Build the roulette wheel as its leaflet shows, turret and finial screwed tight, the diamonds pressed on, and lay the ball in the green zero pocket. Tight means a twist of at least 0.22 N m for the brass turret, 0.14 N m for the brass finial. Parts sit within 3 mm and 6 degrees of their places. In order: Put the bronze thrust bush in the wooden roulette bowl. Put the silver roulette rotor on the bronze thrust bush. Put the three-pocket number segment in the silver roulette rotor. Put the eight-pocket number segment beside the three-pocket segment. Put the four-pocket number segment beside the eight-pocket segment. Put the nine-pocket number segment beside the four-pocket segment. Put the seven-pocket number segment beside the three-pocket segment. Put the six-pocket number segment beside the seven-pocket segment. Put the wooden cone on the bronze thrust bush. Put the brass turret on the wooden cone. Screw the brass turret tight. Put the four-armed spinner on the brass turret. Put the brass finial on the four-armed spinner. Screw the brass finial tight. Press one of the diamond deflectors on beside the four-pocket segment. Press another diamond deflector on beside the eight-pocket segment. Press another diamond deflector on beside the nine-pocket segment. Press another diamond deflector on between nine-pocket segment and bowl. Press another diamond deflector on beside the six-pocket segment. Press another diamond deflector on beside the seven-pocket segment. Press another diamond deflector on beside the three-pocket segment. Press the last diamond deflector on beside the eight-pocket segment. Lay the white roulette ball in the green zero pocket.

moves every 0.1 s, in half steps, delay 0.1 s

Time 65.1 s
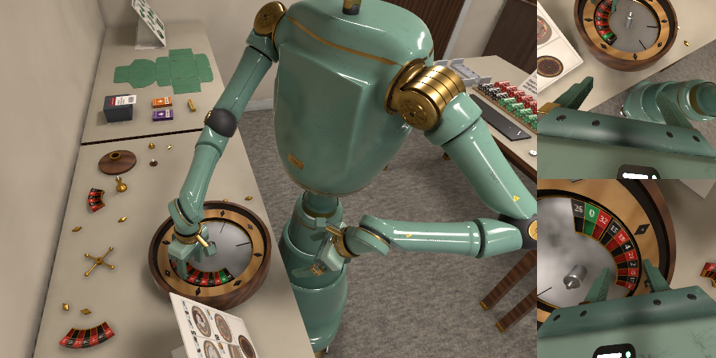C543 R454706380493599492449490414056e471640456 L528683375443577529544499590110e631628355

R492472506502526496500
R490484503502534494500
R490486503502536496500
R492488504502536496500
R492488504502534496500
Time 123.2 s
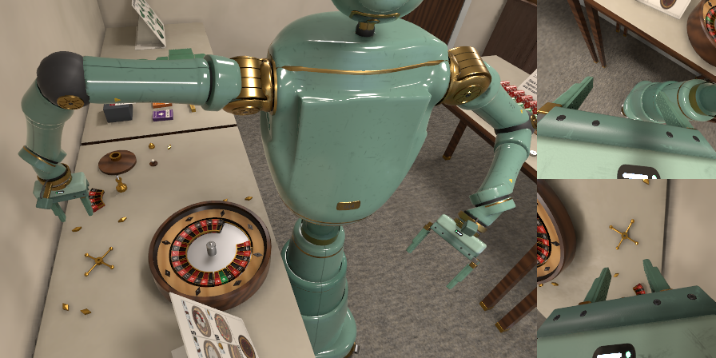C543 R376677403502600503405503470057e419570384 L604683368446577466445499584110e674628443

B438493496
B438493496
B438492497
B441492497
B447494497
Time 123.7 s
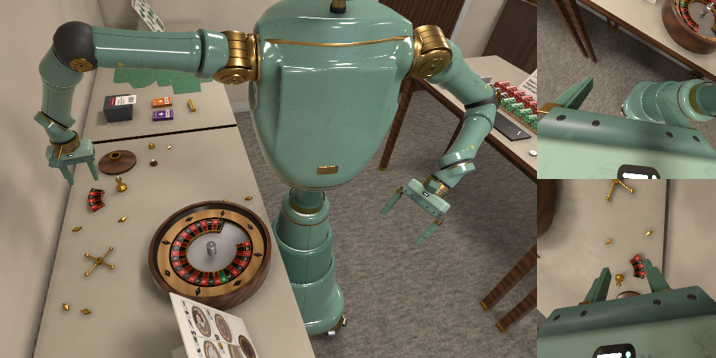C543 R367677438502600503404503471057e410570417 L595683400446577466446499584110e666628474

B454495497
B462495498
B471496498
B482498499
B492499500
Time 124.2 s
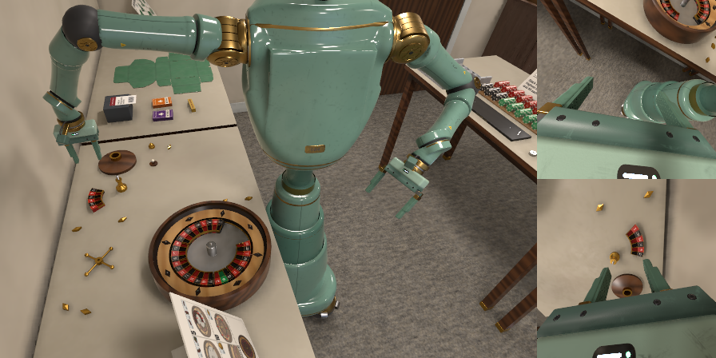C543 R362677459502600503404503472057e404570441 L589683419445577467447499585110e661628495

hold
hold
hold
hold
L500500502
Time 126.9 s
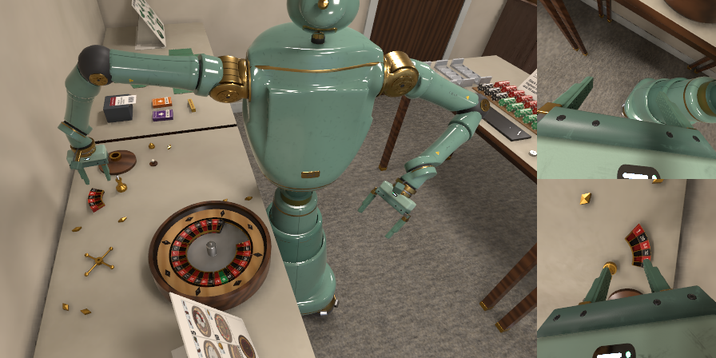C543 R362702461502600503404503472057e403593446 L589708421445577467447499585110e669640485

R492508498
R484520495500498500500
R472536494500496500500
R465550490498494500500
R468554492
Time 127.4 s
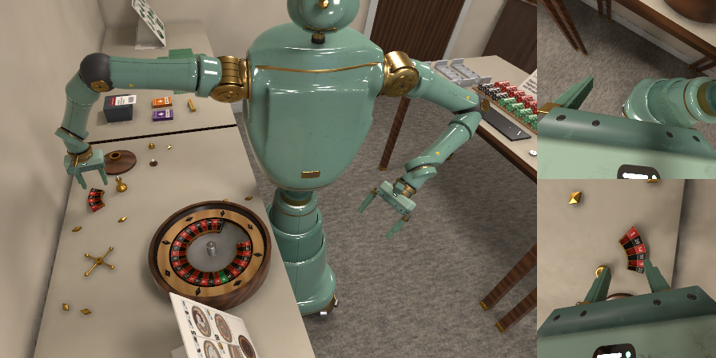C543 R358708459502600503405503470057e401598448 L589708421445577467447499585110e669640485

R478554495
R488548495500498502500
R496540498
R500530500
R500520500
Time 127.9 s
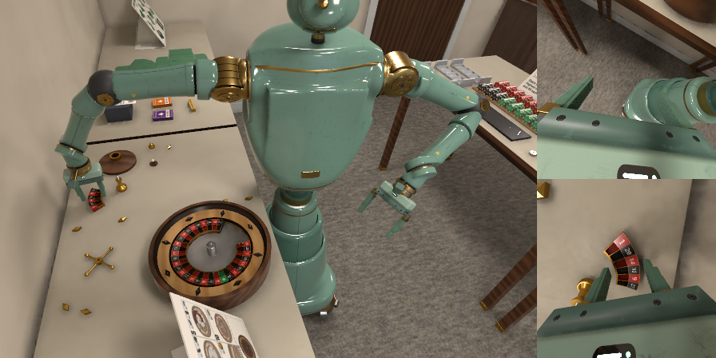C543 R354721458502600503405503468057e399612455 L589708421445577467447499585110e669640485

hold
R500502500
hold
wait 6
R500500500500500500460
R500500500500500500460
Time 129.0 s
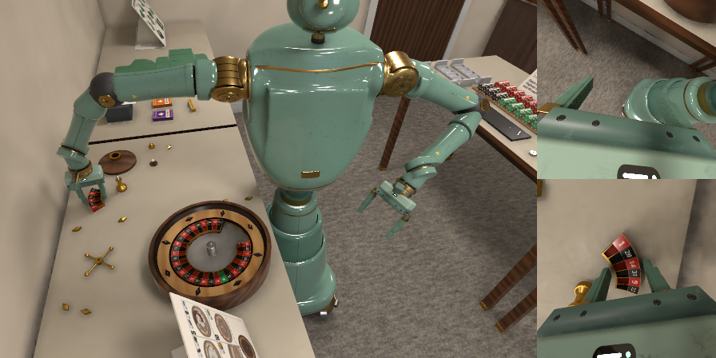C543 R354723458502600503405502468057e399614456 L589708421445577467447499585110e669640485

R500500500500500500460
R500500500500500500490
R500500500500500500490
R500500500500500500490
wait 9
R500486500
R500470500
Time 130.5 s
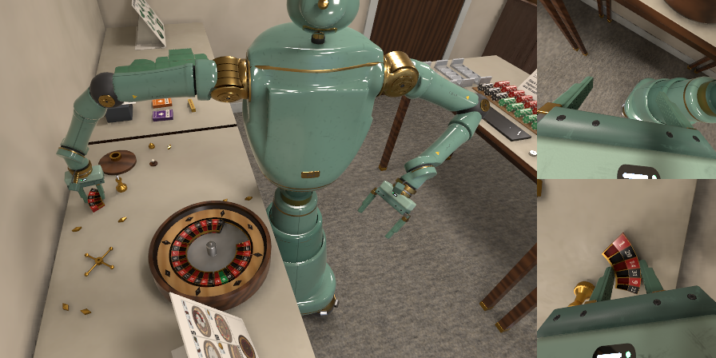C543 R353723458502600503405502468044e399615456 L589708421445577467447499585110e669640485

R500446500
R502426500
R510414495
R521414489500498498500
R527440486500486498500
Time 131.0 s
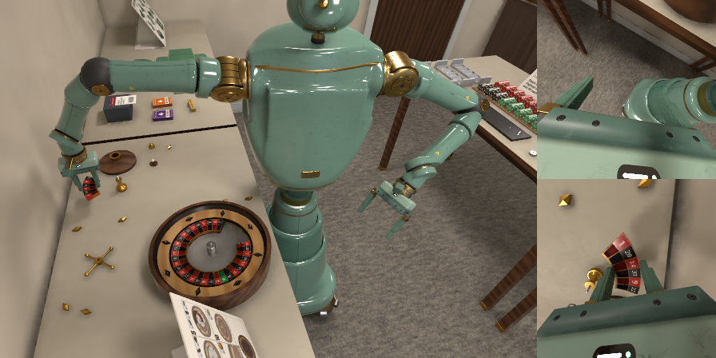C543 R354708458501600503405502468044e401601448 L589708421445577467447499585110e669640485

R527472486500472498500
R531490484500464498500
R537492480500462498500
R541492478500462500500
R543492476500464500500
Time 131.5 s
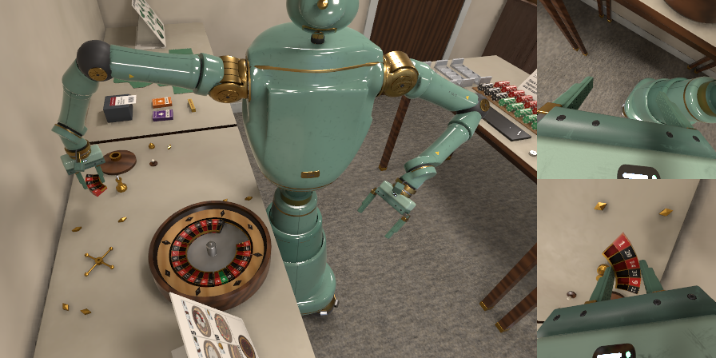C543 R364699453501600503418503443044e404589444 L589708421445577467447499585110e669640485

R545494477500464500500
R546494475500464500500
R546494475500464498500
R546494475500464498500
R546494475500464500500
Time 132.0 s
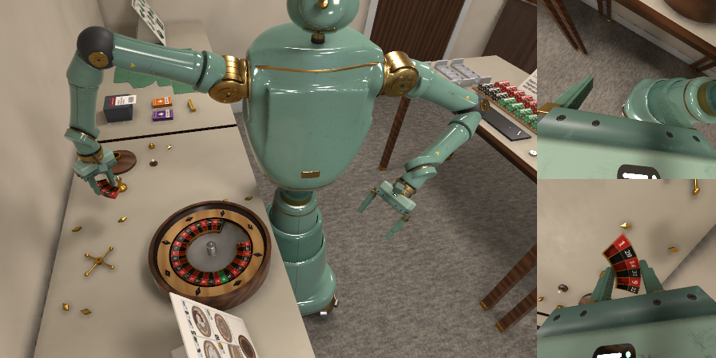C543 R377697447500600503442503418044e407581444 L589708421445577467447499585110e669640485

R545494477500464500500
R545494477500464498500
R545494477500464498500
R546494475500462500500
R548494475500464500500
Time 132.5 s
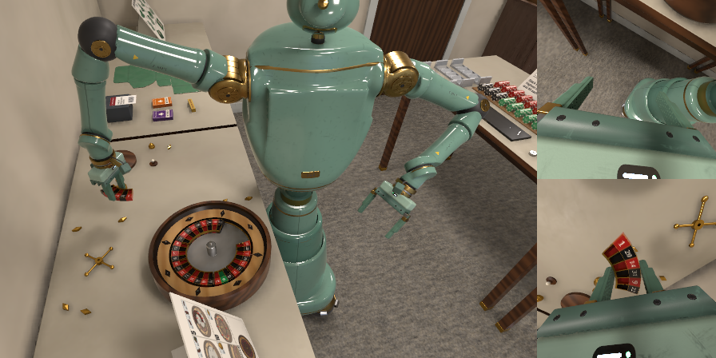C543 R388696441499600503470503405044e410575442 L589708421445577467447499585110e669640485

R547494477500464498500
R549496479500464498500
R549498479498464500500
R549498479498464500500
R551498479500464500500
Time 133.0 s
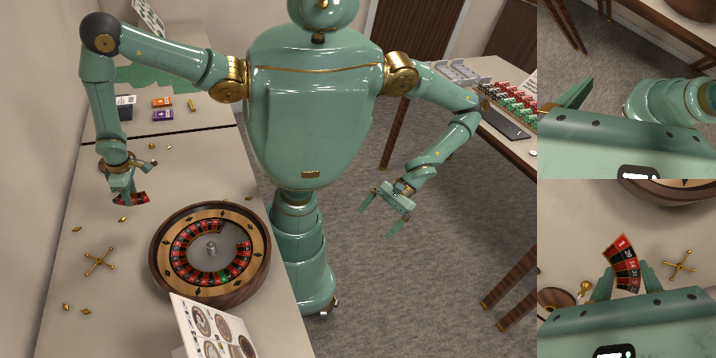C543 R403695435498600502508503400044e414572439 L589708421445577467447499585110e669640485

R551498479500464500500
R551500479500464498500
R551500481500464498500
R551500481500464500500
R551498479500464500500
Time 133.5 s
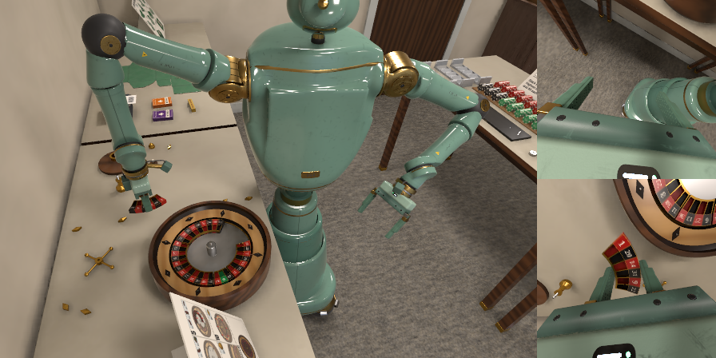C543 R416695430498600502541503409044e418570433 L589708421446577467447499585110e669640485

R551498479500462500500
R551498479500462498500
R551500479498464498500
R551500477498464500500
R551498479500464500500
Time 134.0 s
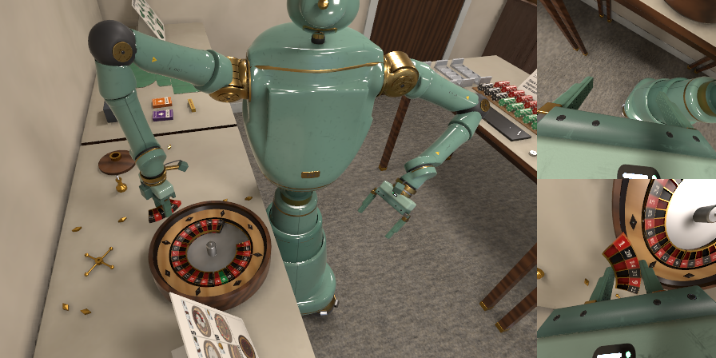C543 R429695425497600501568503426044e425570423 L589708421446577467447499585110e669640485

R551498479500464500500
R549500481500464498500
R545500485500464498500
R543500488500464498500e525502481
R543500492500464496500e510504493
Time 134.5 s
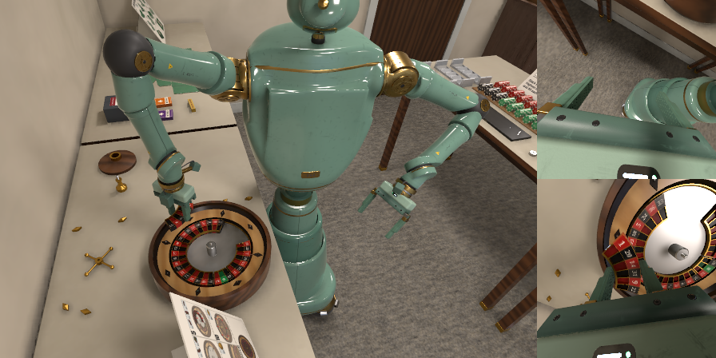C543 R441695420497600500589503454044e436571412 L589708421445577467447499585110e669640485

R544500495500464496500e502504496
R544500497500464494500e500506494
R542502498500464494500e500508494
R540502500500464494500e502508494
R540502502500464494500e502508494
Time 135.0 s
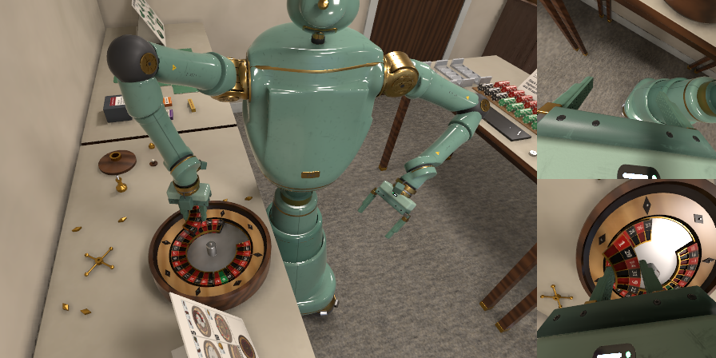C543 R453696419501600500599499489044e438572410 L589708421445577467447499585110e669640485

R540500502500464494500e502508492
R540502502500464494500e502510492
R538502502500464494500e503512490
R538502502500464494500e502512492
R538502502500464496500e503512490
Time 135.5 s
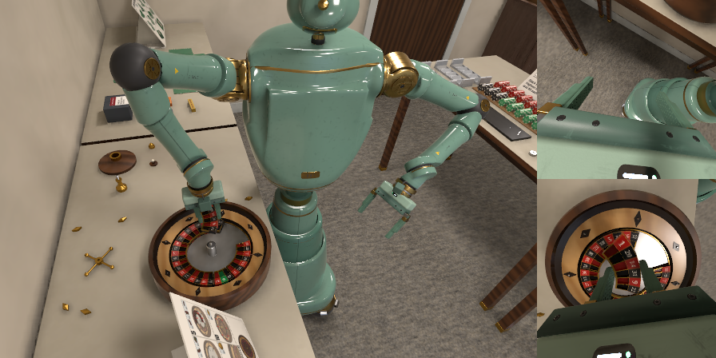C543 R463696419506600502597494524044e439575407 L589708421445577467447499585110e669640485

R538502502500464494500e503514490
R536500502500464494500e503512490
R532502502500464494500e502514492
R528502502502464494500e502514494
R524502501502466494500e502512494
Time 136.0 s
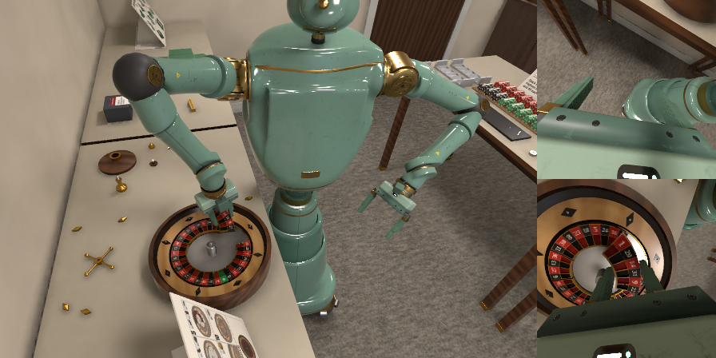C543 R472697419509599505583490555044e440578404 L589708421445577467447499585110e669640485

R520504501500468496500e500514492
R524518503500478498500e493536488
R528532502500490498500e485556485
R518540501e476564491
R506538500e472560498
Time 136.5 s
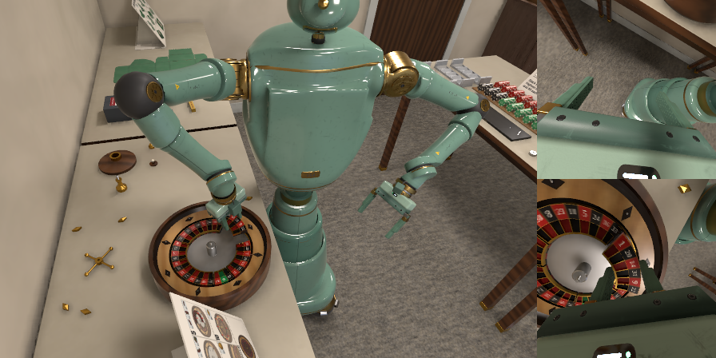C543 R478702419510599508570487570044e440587401 L589708421445577467447499585110e669640485

R500530500 Le502498496
R500520500
hold
R500500500
hold
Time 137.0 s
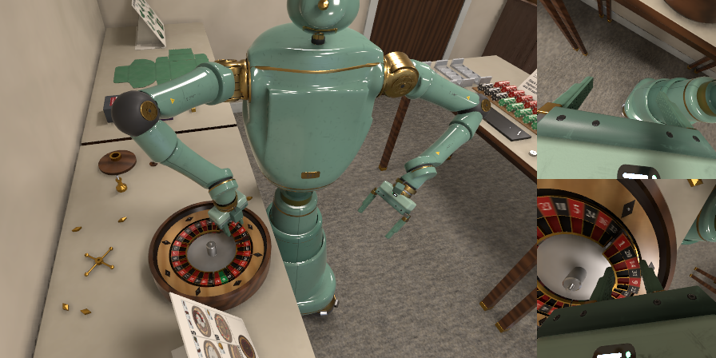C543 R478708419510599508570487570044e436596400 L589708421445577467447499585110e669640485

hold
hold
hold
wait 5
L500502500
R500498500e504496498 L500510500e504504492
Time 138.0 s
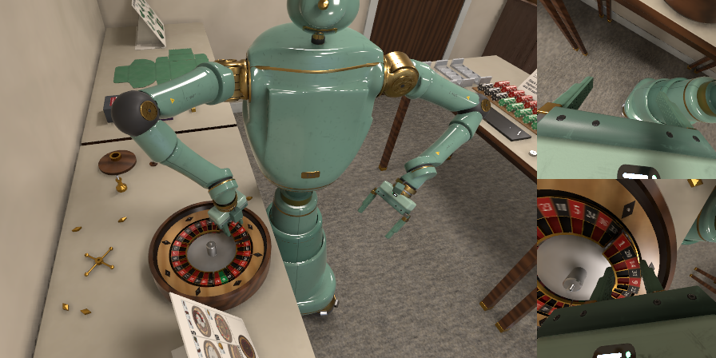C543 R478709419510599508570487570044e436596400 L589708421445577467447499585110e669640485

Re504496500 L500518500e507508486
Re502498502 L500526500e507516486
Re502498502 L500528500e505518488
R500500502e502500502 L500526502e505518490
Re502500502 L500516502e504512492
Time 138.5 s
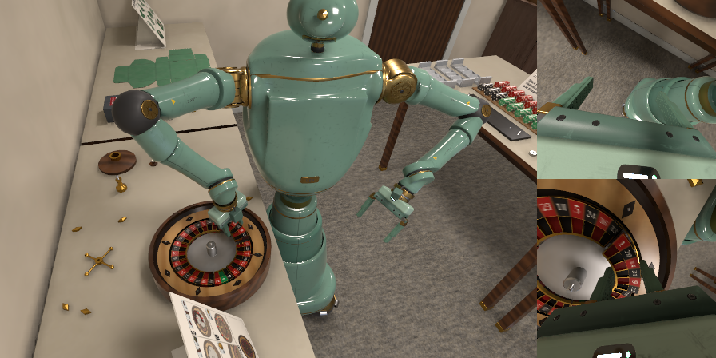C543 R478709419510599508570487570044e436596401 L589714421445577467447499585110e670643482

L500508500
hold
hold
hold
L500500502
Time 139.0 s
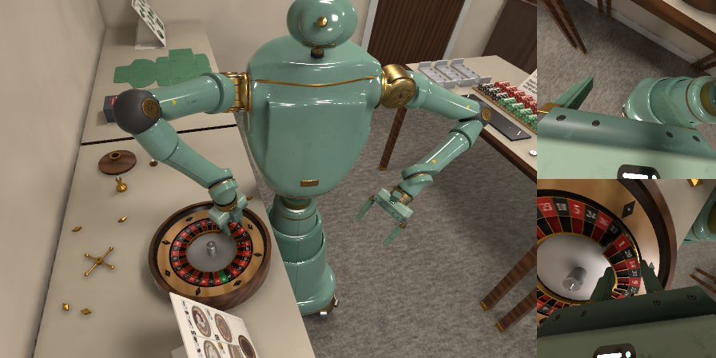C543 R478708419510599508570487570044e436596401 L589716421445577467447499585110e671645481

hold
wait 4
R502504502
R502508504e486520503
R500510504
R500512502e484524503
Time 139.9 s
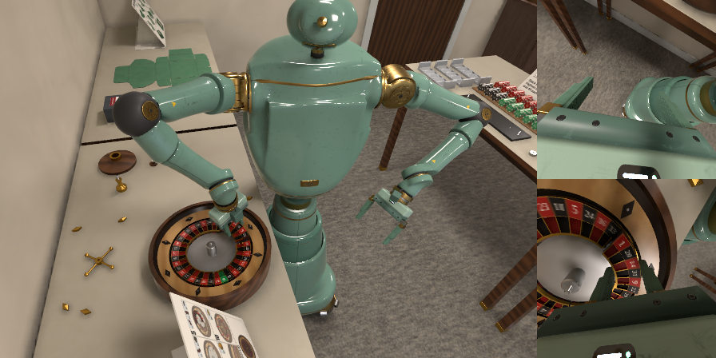C543 R479709419510599508570487570044e435598401 L589716421445577467447499585110e671645481

R500512502
R500512500
R500512500
R500510500
hold
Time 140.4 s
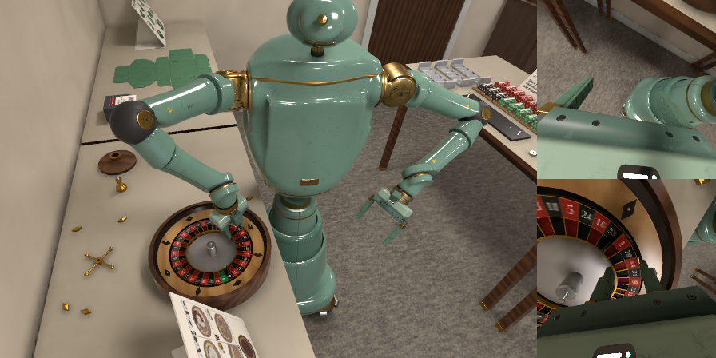C543 R479713420510599508570487570044e433603401 L589716421445577467447499585110e670645481

hold
R500500500
hold
hold
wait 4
R500500500500500500514
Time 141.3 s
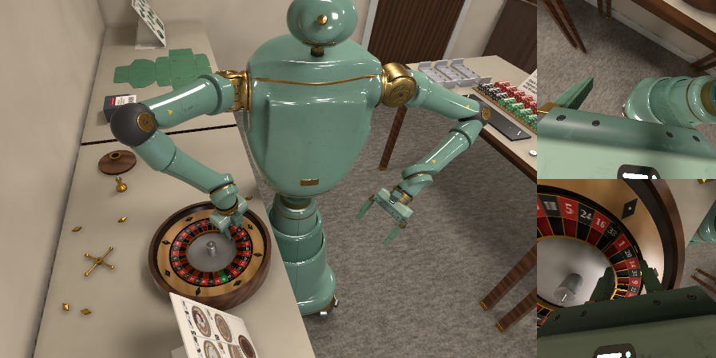C543 R479714420510599508570487570044e433604401 L589716421445577467447499585110e670645481

R500500500500500500509
hold
hold
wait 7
R498486498500500500504e485494511
R494470496e477480523 Le502500496
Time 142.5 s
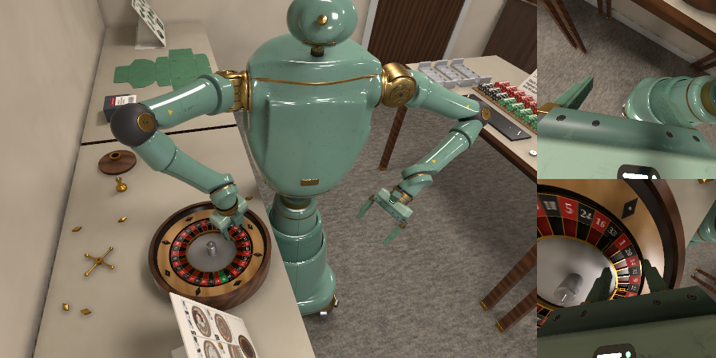C543 R479714420510599508570487570053e433604401 L589716421445577467447499585110e670645481

R488450491
R481438487500502500500e506416528
R469444484498510502500
R454464491498522504500
R442480495500530506500
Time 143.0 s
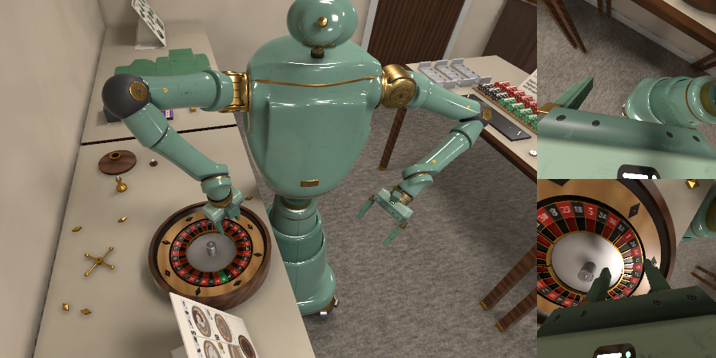C543 R475703417511599507571487569057e430589409 L589716421445577467447499585110e671645481

R434488496500534506500
R430490494498536506500
R428490496498536508500
R420490501498538508500
R413490507498538506500
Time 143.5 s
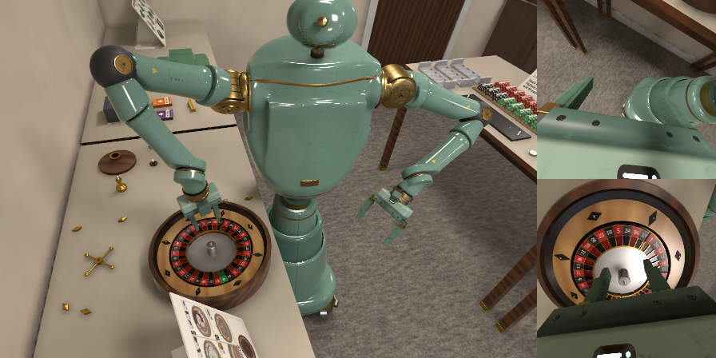C543 R458698416507600502590492543057e422581422 L589716421445577467447499585110e671645481

R421492518498536506500
R432496526500536506500
R434498534502538506500
R427498542502538504500
R425498548500536504500
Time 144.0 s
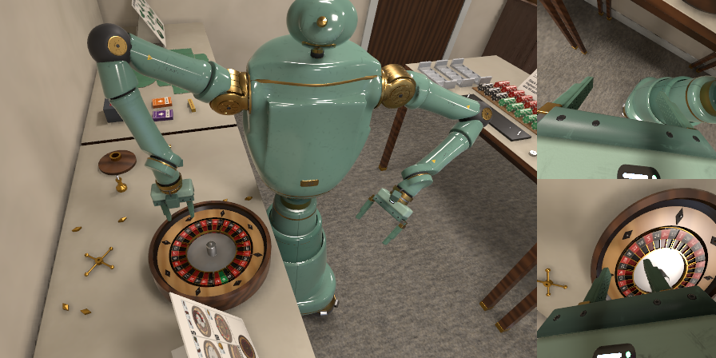C543 R439696422503600499600497509057e418575435 L589716421445577467447499585110e671645481

R423498552500536504500
R423500550502536504500
R423500546502536504500
R423500546502538504500
R423500546502536504500
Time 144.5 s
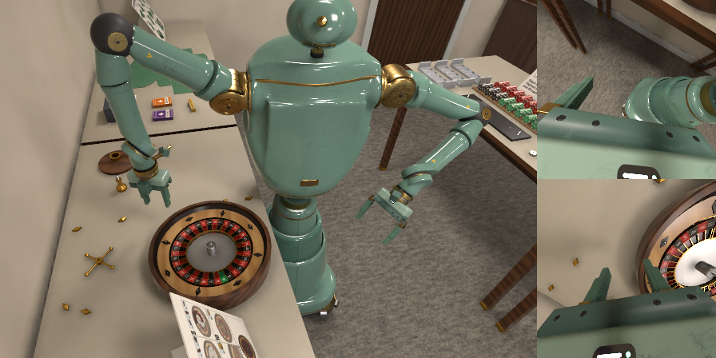C543 R419696435501600499597499475057e421572436 L589716421445577467447499585110e671645481

R423500548502536504500
R423500550500536504500
R425500556500536504500
R430502562502536502500
R436504574502536502500
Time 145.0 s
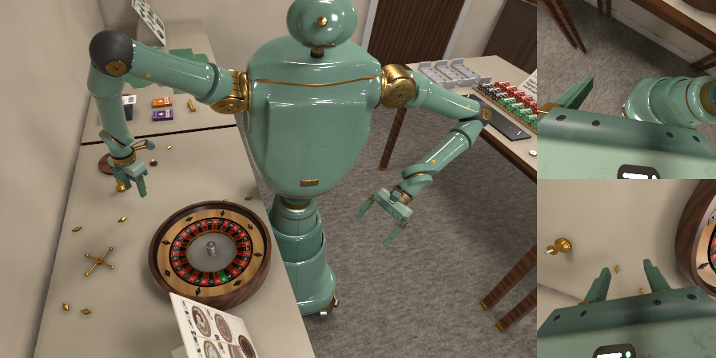C543 R399696448497600500582502443057e420578428 L589716421445577467447499585110e671645481

R441506581500532502500e465538522
R445506587500530502500
R447506589500532500500
R449508589500532500500
R449510589502530502500
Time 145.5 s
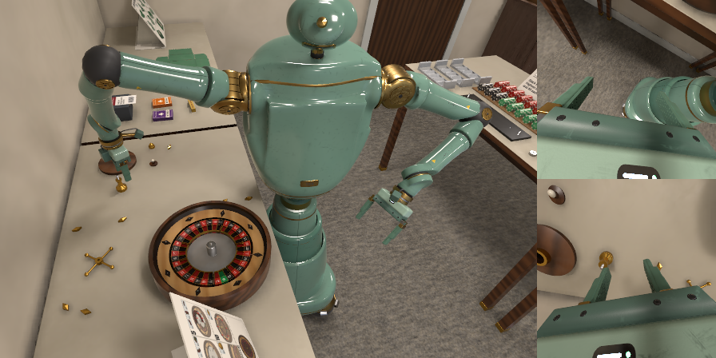C543 R384698470498600501561502421057e411589434 L589716421445577467447499585110e671645481

R449510589502530502500
R449510589500530502500e468566536
R449508589500532502500
R449508589500532502500
R453508581500530502500
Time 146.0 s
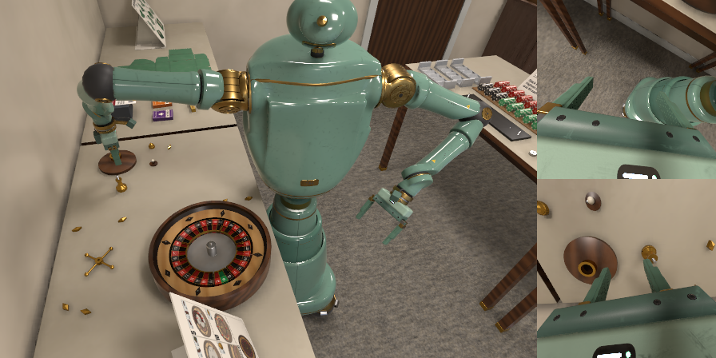C543 R371700493498600502535503406057e402605446 L589716421445577467447499585110e671644481

R460508570502526502500
R467508554502522502500
R476510541500516502500
R482518527500508502500
R487528517
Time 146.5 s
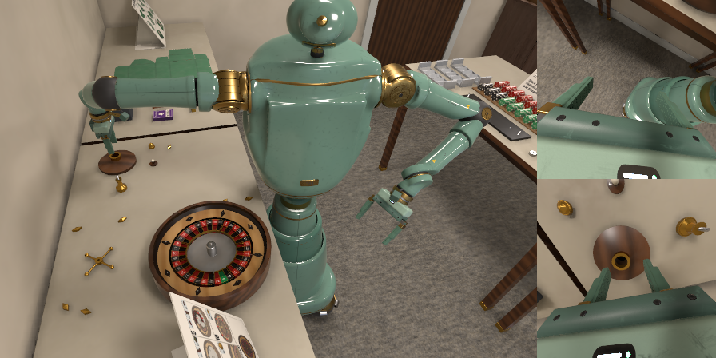C543 R361703510499600503513503401057e399619459 L589716421445577467447499585110e671645481

R494528508
R498520502
R498510500
hold
R500500500
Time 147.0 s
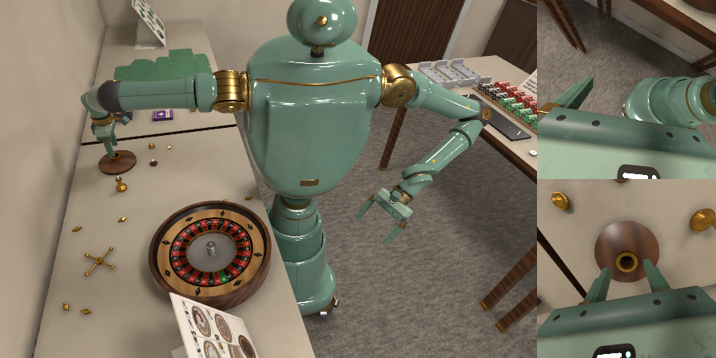C543 R359709513498600503512503401057e399624463 L589716421445577467447499585110e671645481

hold
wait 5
R500510500
R500522500
R500530500
R498532500
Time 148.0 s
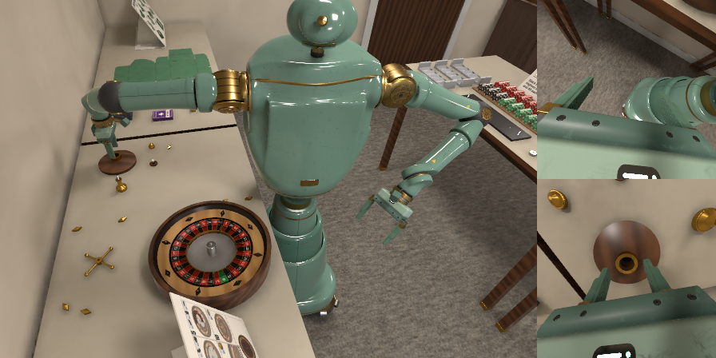C543 R359711512498600503512503401057e399625464 L589716421445577467447499585110e671645481

R498528500
R500520500
hold
hold
hold
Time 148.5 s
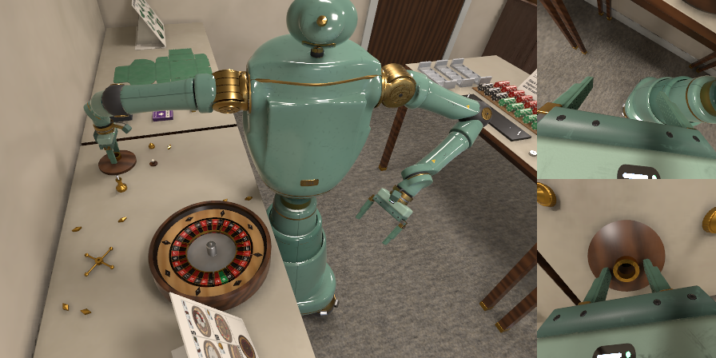C543 R359717512498600503512503401057e399628466 L589716421445577467447499585110e671645481

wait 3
R500498502
hold
R500500502498502500500
R500500500
R500500500500500500460
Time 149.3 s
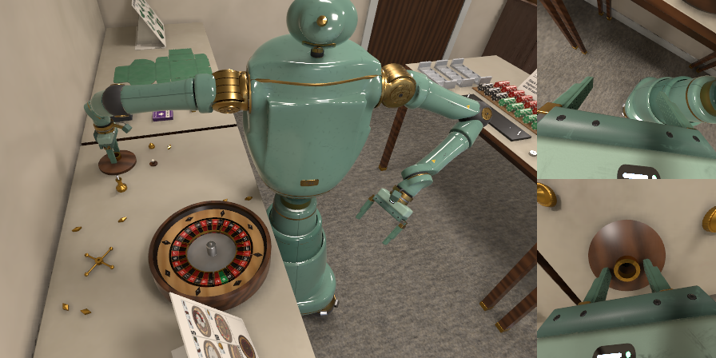C543 R359717513498600502511503401057e399628467 L589716421445577467447499585110e671645481

R500500500500498500460
R500500500500500500460
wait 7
R500500500
hold
hold
hold
hold
R500488500
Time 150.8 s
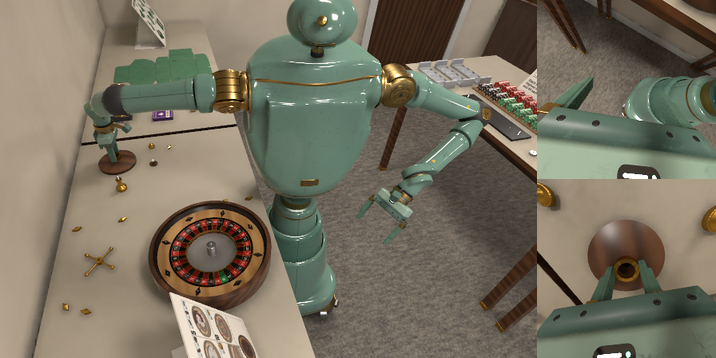C543 R359717512498600502511502401041e399629467 L589716421445577467447499585110e671645481

R500472500
R500446500
R502426498
R505416486
R510418467
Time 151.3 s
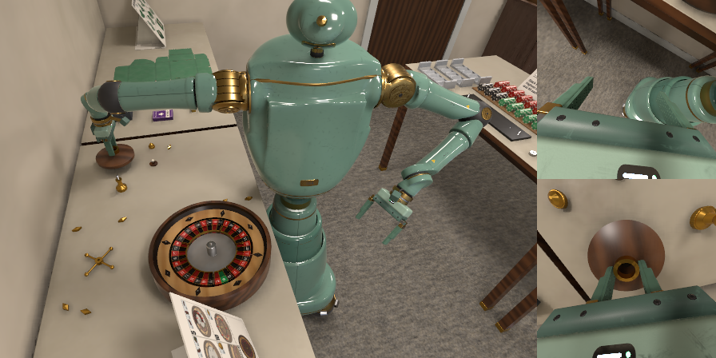C543 R359707512497600502511502401041e398623462 L589716421445577467447499585110e671645481

R518440437
R525470413500498498500
R528488401500496498500
R528494399
R528496397
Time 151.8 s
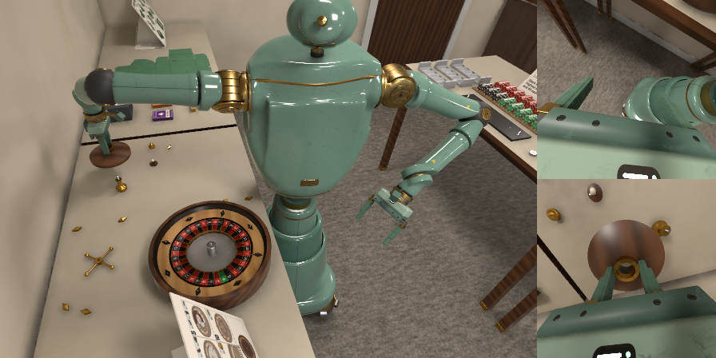C543 R364695495497600503513503401041e401606446 L589716421446577467447499585110e671645481

R528496397
R526494399500498500500e533466442
R526494401
R528494401500498498500
R530494404
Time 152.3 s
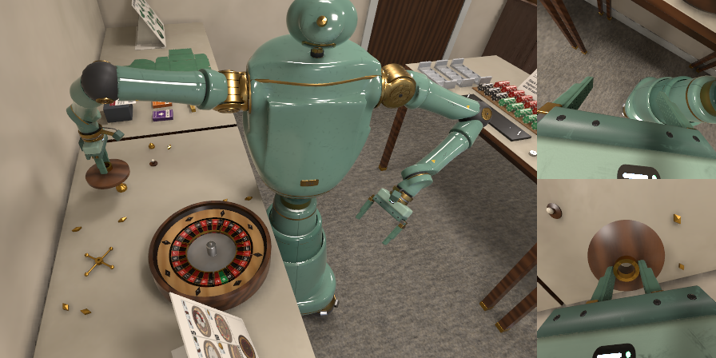C543 R371694468497600503514503401041e410595430 L589716421446577467447499585110e671645481

R531496406498498500500e543482446
R539496408e543476456
R555496419500498500500e544464468
R570496432e541454482
R583496445500498498500
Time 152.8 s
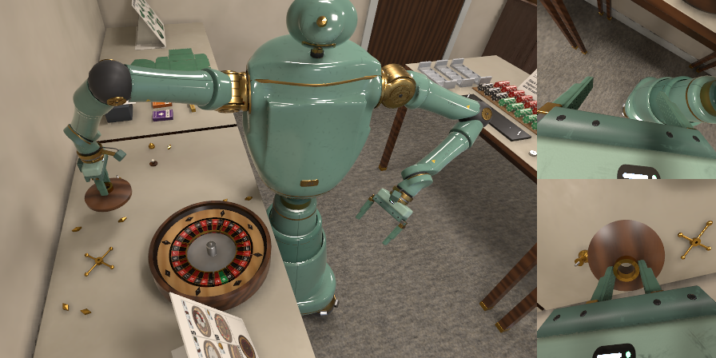C543 R381693443497600503515503401041e422588418 L589716421446577467447499585110e671645481

R591496455e536450502
R592498459500498498500e525446523
R594496459e518450529
R592496459498498500500
R593498457498498500500
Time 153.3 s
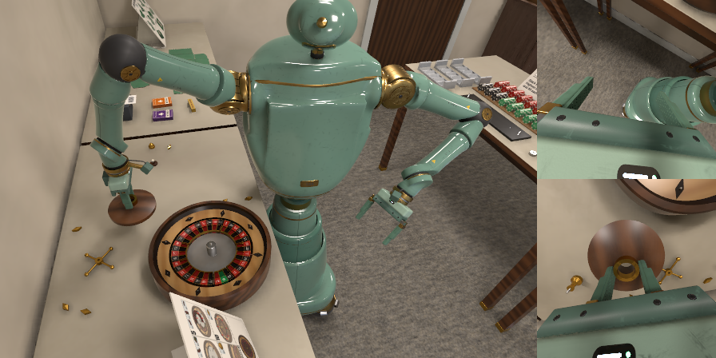C543 R405693430497600503517504401041e430574420 L589716421445577467447499585110e671645481

R593500457
R595500457500498498500
R594500459
R592500459498498498500e481500521
R594500459498498498500e462512526
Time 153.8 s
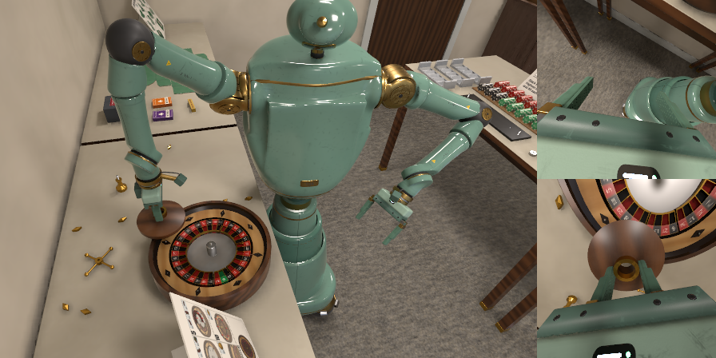C543 R430693418497600503518504402041e434569422 L589716421445577467447499585110e671645481

R594500459e457528518
R590500461500498498500e460538504
R582500463500496498500e466546492
R572502468e473550482
R560508475e492542471
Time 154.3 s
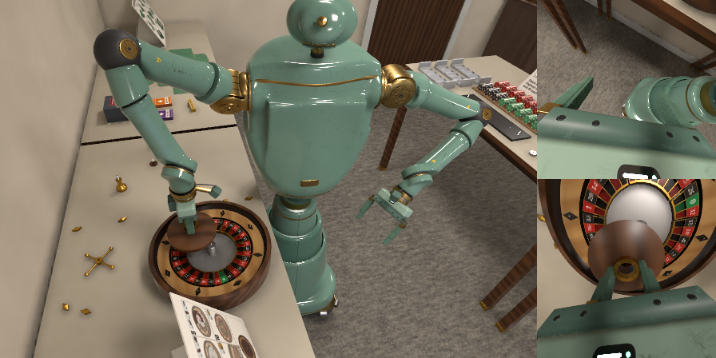C543 R454693407497600503520504402041e425576424 L589716421445577467447499585110e671645481

R545516481
R533522484e504536470
R523520489e495536482
R512516495
R504506498e494514498
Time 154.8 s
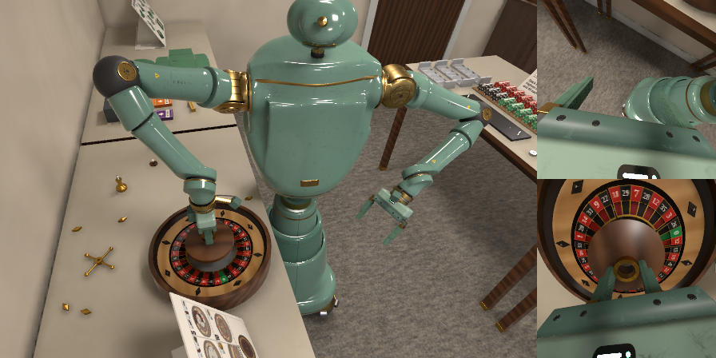C543 R465697402497600503521504402041e424586416 L589716421445577467447499585110e671645481

hold
hold
R500498500
hold
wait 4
R498504500498502500500
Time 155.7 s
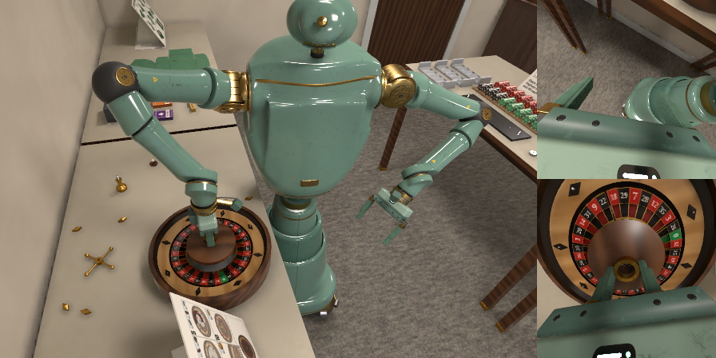C543 R466699401498600503521503402041e423588415 L589716421445577467447499585110e671645481

R498510500
R498514500
R500514500
R500514502
R500516502
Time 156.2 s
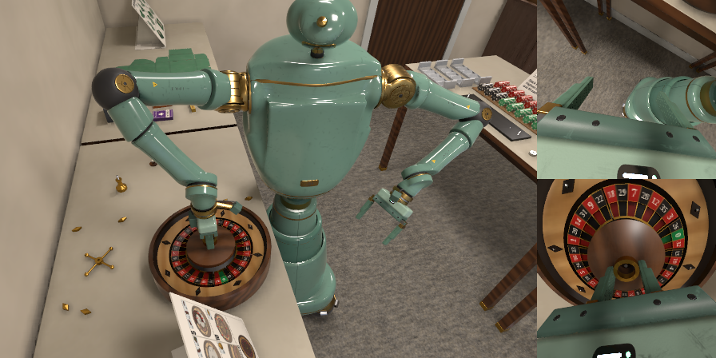C543 R466702401498600502520502402041e423591414 L589716421445577467447499585110e671645481

R500516500
R500516502
R500514502
R500514502
R500512500
